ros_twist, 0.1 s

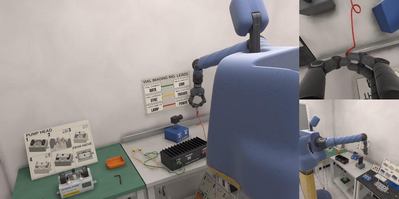R 916 -521 181, 19 -6 -98, 55 84 5, 0, tips 0 -7 159, 15 6 160, -15 6 160. Base. Camera -505 833 860, 81 -52 -29, -56 -82 -11

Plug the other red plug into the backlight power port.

twist: {linear: {x: 0.037, y: -0.022, z: -0.016}, angular: {x: 0.03, y: 0.07, z: -0.01}}
gripper: {position: 0.000}
thumb: {thumb_x: 0.000, thumb_y: 0.000, thumb_z: 0.000}
index: {index_x: 0.000, index_y: 0.000, index_z: 0.000}
middle: {middle_x: 0.000, middle_y: 0.000, middle_z: 0.000}
cmd_vel: {linear: {x: 0.000, y: 0.000}, angular: {z: 0.00}}
